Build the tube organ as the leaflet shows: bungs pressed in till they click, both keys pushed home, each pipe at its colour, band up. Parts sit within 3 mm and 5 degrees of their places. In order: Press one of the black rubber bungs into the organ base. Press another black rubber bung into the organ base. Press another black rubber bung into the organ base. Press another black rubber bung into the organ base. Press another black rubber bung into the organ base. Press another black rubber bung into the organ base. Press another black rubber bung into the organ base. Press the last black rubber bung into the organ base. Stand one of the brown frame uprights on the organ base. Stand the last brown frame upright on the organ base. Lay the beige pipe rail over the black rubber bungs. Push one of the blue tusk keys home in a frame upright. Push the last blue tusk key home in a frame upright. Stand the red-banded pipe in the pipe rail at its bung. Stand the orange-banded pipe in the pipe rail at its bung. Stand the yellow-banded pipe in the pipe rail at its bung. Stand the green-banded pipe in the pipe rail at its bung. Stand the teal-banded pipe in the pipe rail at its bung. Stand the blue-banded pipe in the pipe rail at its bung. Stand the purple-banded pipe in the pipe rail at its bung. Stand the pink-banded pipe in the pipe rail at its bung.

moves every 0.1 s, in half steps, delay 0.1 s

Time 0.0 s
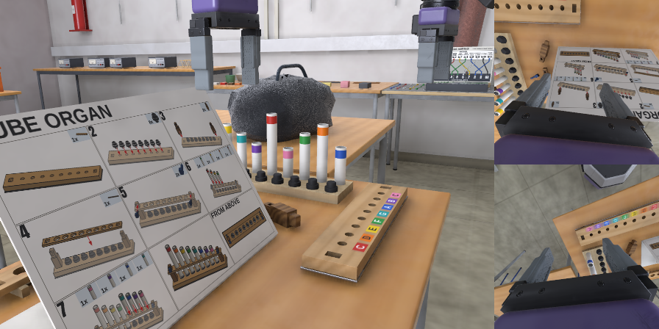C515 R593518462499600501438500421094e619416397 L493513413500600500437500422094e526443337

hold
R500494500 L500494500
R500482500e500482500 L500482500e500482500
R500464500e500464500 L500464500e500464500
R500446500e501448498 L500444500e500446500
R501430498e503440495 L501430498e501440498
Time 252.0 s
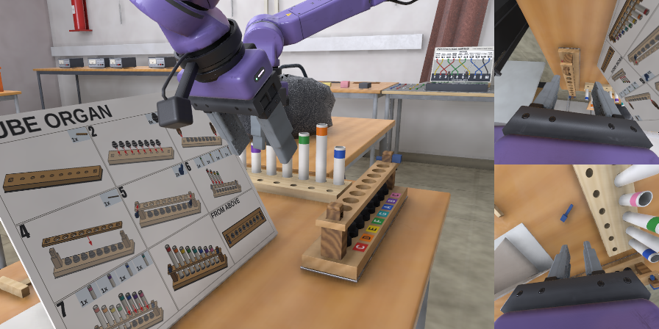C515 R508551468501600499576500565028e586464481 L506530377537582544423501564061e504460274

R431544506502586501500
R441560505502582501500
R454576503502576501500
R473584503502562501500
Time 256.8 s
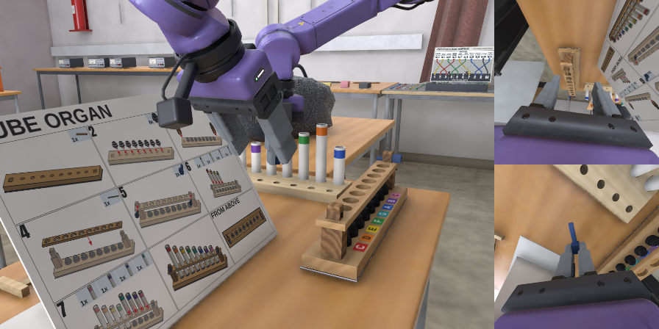C515 R516555454499600499596501526013e587467482 L506530377537582544423501564061e504460274

R564484411500456500500
R562490407501456498500
R560492406501456498500
R560492403499458497500
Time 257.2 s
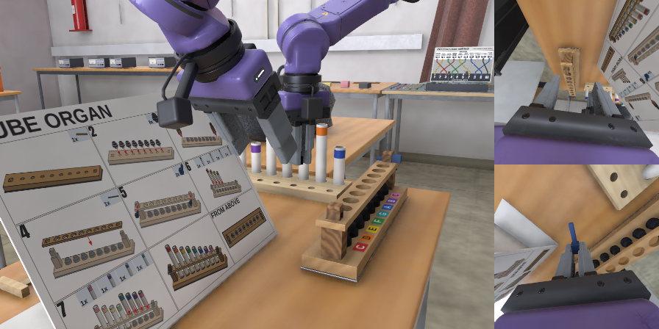C515 R526552440499600499588501547013e590463483 L506530377537582544423501564061e504460274

R558492402498458499500
R557490403498458499500
R556490405500458500500
R555494407500460500500
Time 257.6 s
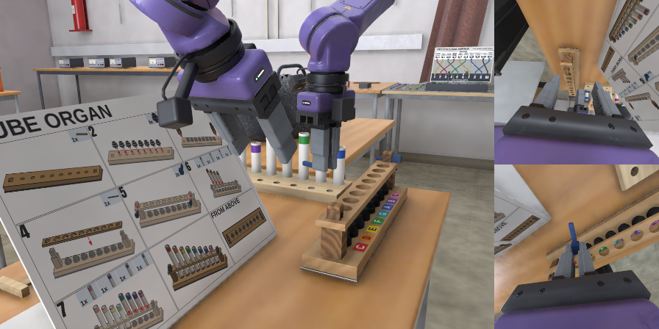C515 R534551426500600499575501566013e587461482 L506530377537582544423501564061e504460274

R555498407500464500500
R555506407500468500500
R555514407500472500500
R556520405500474500500
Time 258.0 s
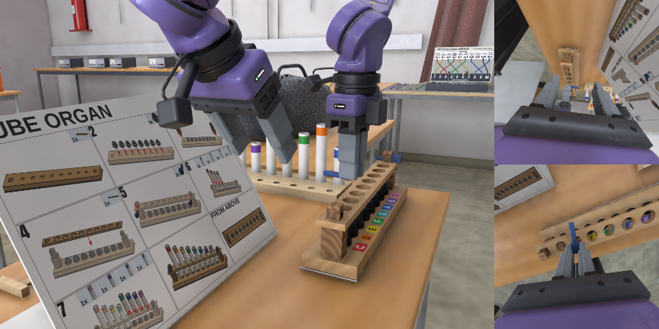C515 R543551411500600500561500579013e582460478 L506530377537582544423501564061e504460274

R552524407498476499500
R534526409498482499500
R511526418498488499500
R492526431
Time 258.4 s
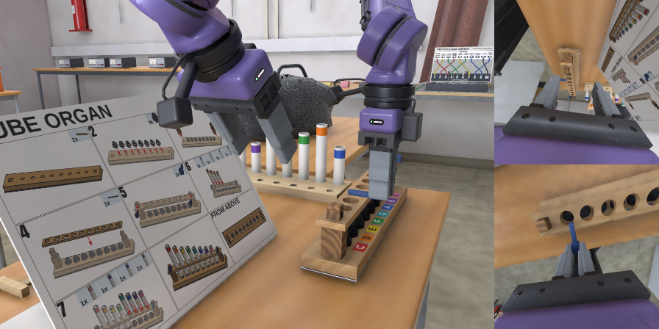C515 R550555397500600500552500586013e574463471 L506530377537582544423501564061e504460274

R480524445499496502500
R477520460
R480514469
R486508481
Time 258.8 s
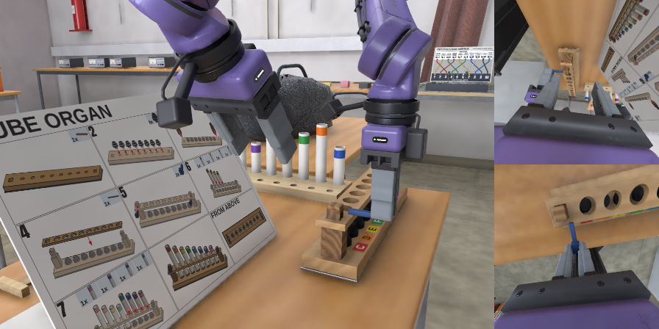C515 R547559388500600499550500587013e568468462 L506530377537582544423501564061e504460274

hold
hold
hold
hold
hold
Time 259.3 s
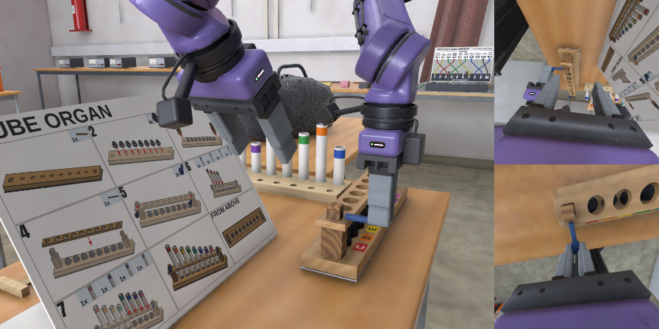C515 R546559387500600499549501587013e567469461 L506530377537582544423501564061e504460274

R500502500
R499504502
R498504503
R497502505
R500500500
hold
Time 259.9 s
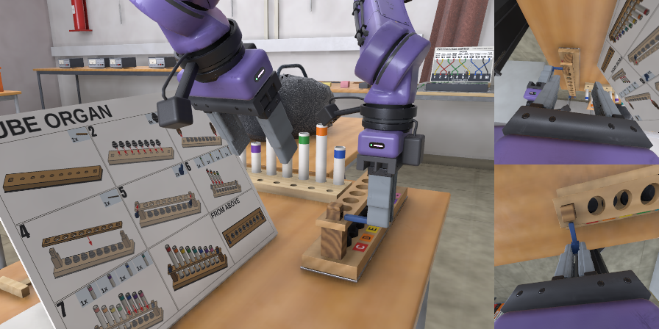C515 R546559387500600499549501587013e567469461 L506530377537582544423501564061e504460274

hold
hold
R503500499
hold
hold
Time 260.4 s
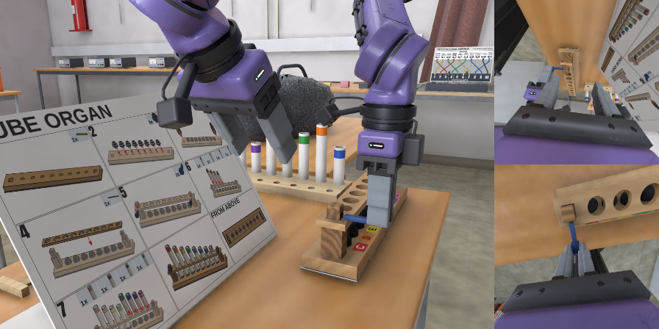C515 R546559387500600499550501587013e567469460 L506530377537582544423501564061e504460274

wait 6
R500498500
R499498502
hold
R496498502
R495498504
R493498503
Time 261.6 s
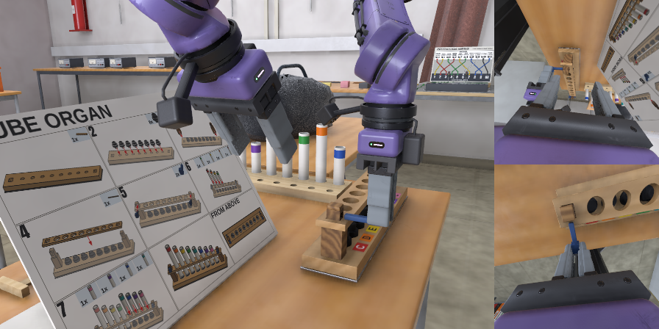C515 R546559387500600499549501587013e567469461 L506530377537582544423501564061e504460274

R492500504
R493500503
R493498503
R495498504
